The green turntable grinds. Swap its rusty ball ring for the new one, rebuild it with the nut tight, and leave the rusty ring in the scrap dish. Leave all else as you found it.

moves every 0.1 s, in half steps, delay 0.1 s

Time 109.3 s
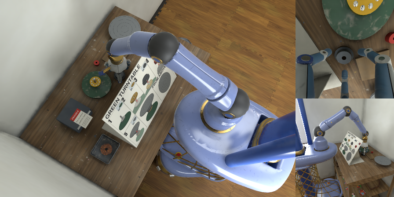C572 R471804380501600500485500599076t500454646i540523647m460523646e514680348

R500512500
hold
hold
Rt500503500i498499500m502499500
Rt500508500i493496500m507496500
Rt500512500i490494500m510494500
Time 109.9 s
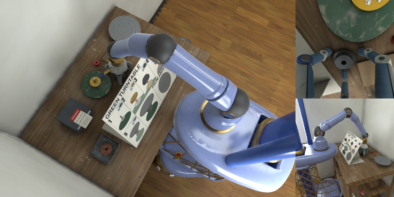C572 R471806380500600500485500599074t500456646i539523646m461523646e513681348

Rt500512500i490494500m510494500
Rt500512500i490494500m510494500
Rt500498500i490494500m510494500
Rt500503499i496498499m504498499
Rt500509497i489494496m511494496
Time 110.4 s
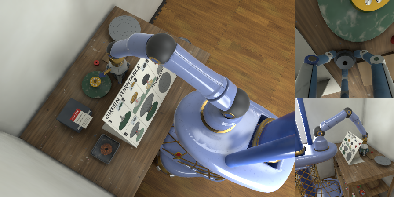C572 R471806380500600500485500599053t500465647i529517648m470517648e513681348

Rt500518494i483491492m518491492
Rt500517494i481490492m520489492
Ri481489492
hold
Rm519488492
hold
R501498498
R501490498
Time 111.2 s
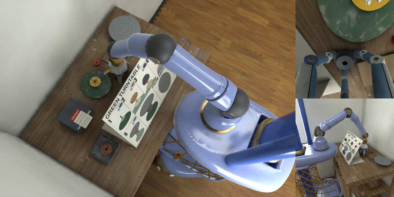C572 R471806380500600500485500599050t500468646i529517646m471517646e513681348

R501480498
R500462500
R500450500
R499456502
R499470502
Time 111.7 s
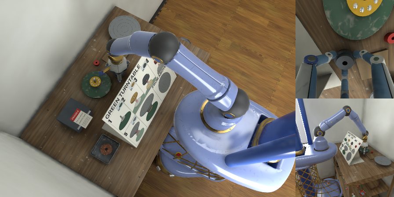C572 R471798379500600500484500599050t500468646i529517646m471517646e517675346

R499484502
R502492501
hold
hold
R501498498
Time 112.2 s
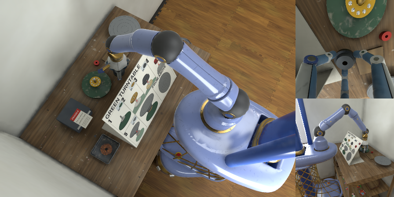C572 R471795380500600500485500599050t500468646i529517646m471517646e517674346

hold
hold
hold
R492490498
R481478493500498500500
R463460485500494500500i481490492m518487492
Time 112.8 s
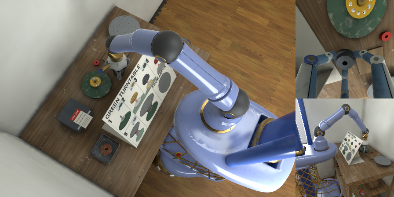C572 R470793379500600500484500599050t500468646i529517646m471517646e517673345

R447444477500492500500
R433438472500488500500
R425442467500484500500
R422464464500478500500
R428486460500474500500
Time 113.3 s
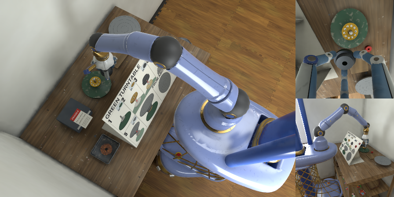C572 R453779372500600500473500596050t500467646i528517646m470516646e514675339

R449500469500480500500
R470506480499486502500i483489493m520489492
R487504491
R495500497
R498500499
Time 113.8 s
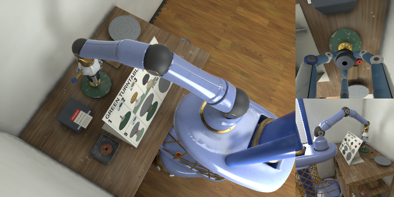C572 R443779366500600500460500592050t500468646i528517646m470517646e510680338

hold
R500500500
R500500500500498500500
hold
hold
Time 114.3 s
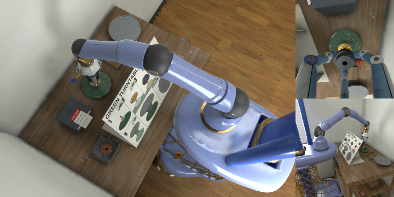C572 R443779366500600500459500591050t500468646i528517646m470517646e510680338

R502508501
R502518501
R502528501
R502532501
R500530500
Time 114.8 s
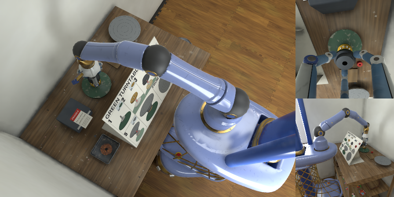C572 R443785366500600500459500591050t500468646i528517646m470517646e509683338

R499530502
R499528502
R500528500
R498522499
R498518499
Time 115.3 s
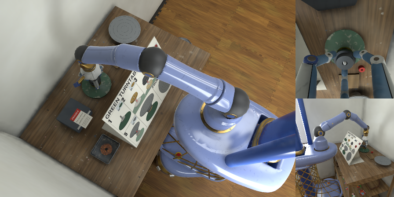C572 R443793366500600500459500591050t500468646i528517646m470517646e507688339

R500510500
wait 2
Rt500508498i491494497m510494497
Rt500499500i499500500m501500500
Ri501500500m499500500
Rt500499500i501501500m499501500
Rt500498500i501501500m499501500
Rt500497500i502501500m498501500
Rt500491500i507504500m493504500
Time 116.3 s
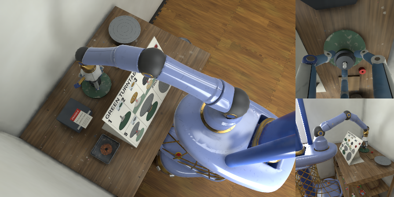C572 R443794366500600500459500591056t500464646i531518646m468518647e507688339

hold
Rm495503500
Ri503501500
hold
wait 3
R500492500
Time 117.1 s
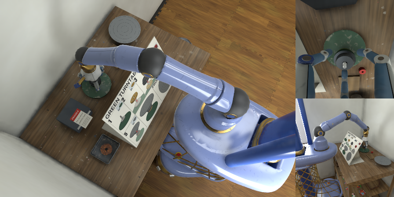C572 R443794366500600500459500591071t500456646i538522646m462522647e507688339

R500480500
R501462498
R501442498
R502436505500496500500
R504448518501488498500
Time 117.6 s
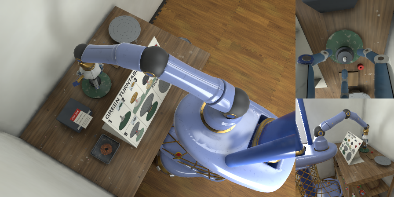C572 R443784366500600500459500591071t500456646i538522646m462522647e510682338

R502472535501476498500t500505500i495498500m505498500
R499500554500464500500t500511500i490495500m510495500
R500526570500456500500t500512500i490494500m511494500
R496544581500452500500t500505499i494496499m506496499
R492554579500456500500t500516495i479488492m521488492
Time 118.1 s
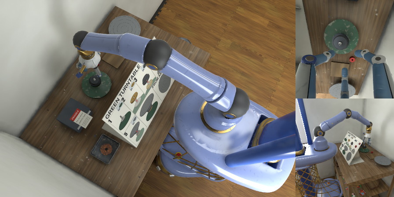C572 R443783380500600500433500574051t500467646i529517646m471517647e510689349

R492558572500462500500t500501500i499499500m502499500
R493550557500470500500t500511497i487493495m514492495
R495532536501482503500t500494503i508505504m492505504
R500518518501490503500
R501508507m491505503
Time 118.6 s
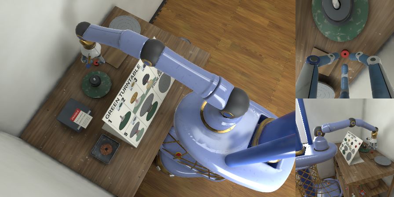C572 R441795395500600500415500553033t500474645i520512644m480512645e509706358

R500504504
hold
hold
hold
R499510502
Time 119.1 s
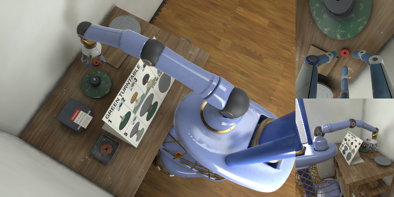C572 R441796396500600500415500552045t500469647i526515647m473515647e509707358

R501520503
R502532501
R502540501
R500536500
R499522502
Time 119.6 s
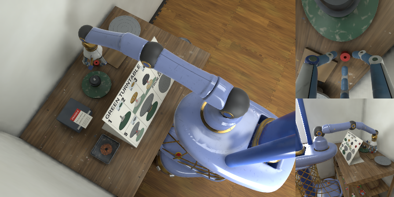C572 R442804396500600500415500552046t500469647i526515647m473515647e508713359

R500510500
hold
R500500500
Rt500503500i497498500m502499500
Rt500509500i492495500m507496500
Rt500513500i489494500m510494500
Rt500508500i493496500m510494500
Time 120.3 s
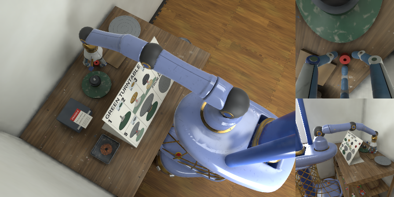C572 R441806396500600500415500552036t500475647i522513647m477513647e508714359

Rt500505498i494496497m506497498
Rt500509495i488492493m511494494
R500498500t500512494i485491492m512493493
R500492500
R500482500i487492494
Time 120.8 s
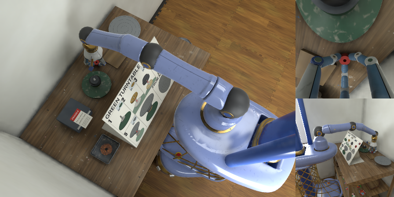C572 R441806396500600500415500552022t500481646i516510646m484509645e508714359

R500466500t500510496
R500454500
R500458500
R501472498
R500486500
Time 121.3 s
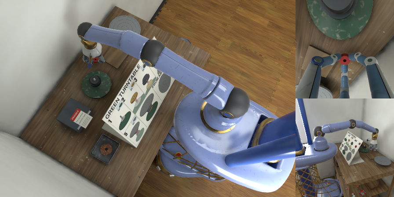C572 R441797396500600500415500552022t500481646i516510646m484509645e509708358

R500494500
Ri488491493
hold
hold
R501496498500488500500
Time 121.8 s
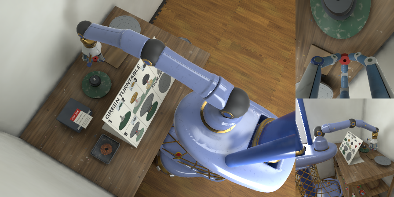C572 R441795396500600500415500552022t500481646i516510646m484509645e509707358

R501492494500474500500
R501488489500454500500
R501484485500432500500
R502480483500416500500t500512494i486490492m513493493
R501476480500408500500t500514494i484489491m515492492
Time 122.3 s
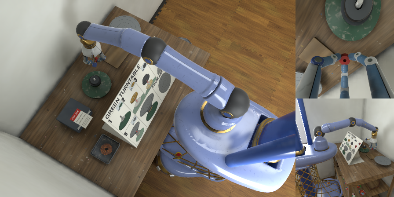C572 R442792393500600500401500511022t500481646i516510646m484509645e510701358

R500476478501406498500t500515493i482488489m517491491
R500478475501404498500
R500476475498404499500
R501476476498404499500m516490491
R502476479500404500500
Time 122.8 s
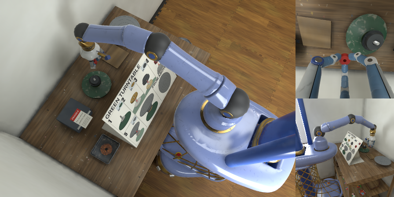C572 R442786387500600500431500428021t500481646i516510646m484509645e513694358

R502478479500406500500
R501478476500404500500
R501480471498404499500
R502480462498406499500
R502484454500406500500
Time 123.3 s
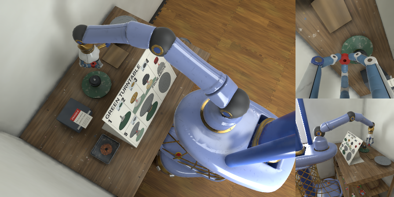C572 R442780380500600500515500401021t500481646i516510646m484509645e516688359

R505488448500410500500
R505492446500422500500
R504496457500446500500
R502498474500468500500
R502500488498484499500
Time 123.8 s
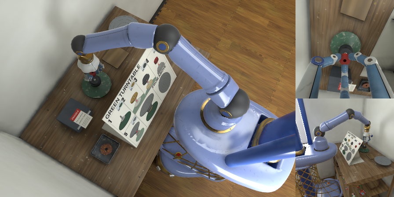C572 R443778368500600501572501431021t500481646i516510646m484509645e517683358

R500498496t500510495i488490493m510494495
hold
R501498498500500500500
Ri488491493
R500500500
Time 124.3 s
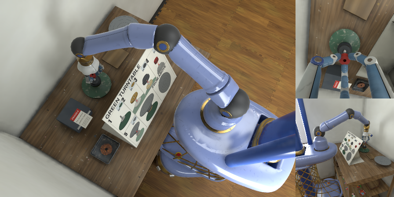C572 R443777366500600500577500437022t500481646i517509646m484509645e518683358

hold
hold
R500508500
R500520500
R500530500
R501534498
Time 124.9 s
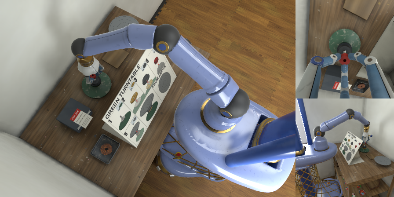C572 R443781366500600500577500437022t500481646i517509646m484509645e517685358

R501528498
R500520500
R500514500
R500512500
hold
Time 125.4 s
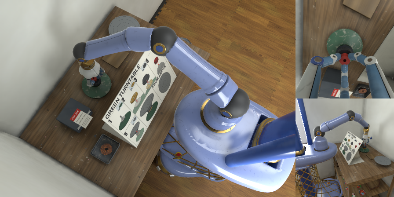C572 R443787366500600500577500437022t500481646i517509646m484509645e515688359

Rt500512495i486491493m510493495
Rt500513494i484490491m512491493
Rt500515493i482489490m514490492
R500504500500502500500i481488489m515490491
R500504500500518500500
R501502498500540500500
R498502499500570500500
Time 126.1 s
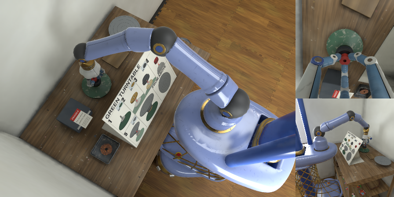C572 R443787366500600500571500429021t500481646i517509646m484509645e515687358

R498502499500594500500
R500502500500606500500
R498502499500606500500
R498502499500606500500
R500502500500606500500
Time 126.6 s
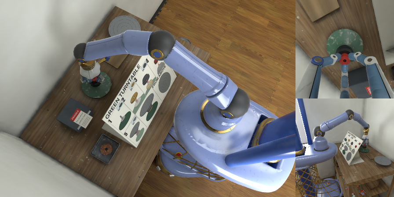C572 R443787366500600500488500401021t500481646i517509646m484509645e513685352

R500502500500606500500
R500502500500606500500
R499502502500606500500
R499502502500608500500
R500502500500606500500i481489489m514490492
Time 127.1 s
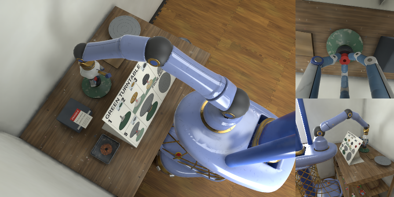C572 R443787366500600500414500448021t500481646i517509646m484509645e511684347

R502502501500606500500
R501502503500608500500
R502502501500606500500
R502502501500606500500
R502502501500608500500
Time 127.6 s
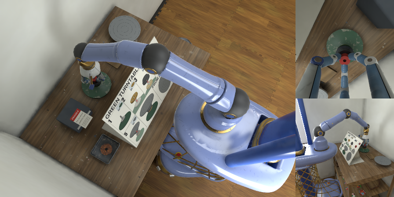C572 R443787366500600500415500553021t500481646i517509646m484509645e508684339

R502502501500604500500
R504502502500606500500
R504502502500608500500
R503502499501606498500
R503502499501606498500
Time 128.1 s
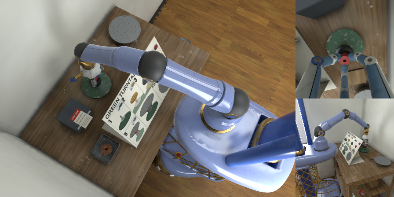C572 R443787366500600499500501600021t500481646i517509646m484509645e506685333

R503502499500606500500
R503502499500606500500
R503502499501606498500e489514469
R503502499501608498500e490516468
R501502498500600500500t500512495i486492493m511492495
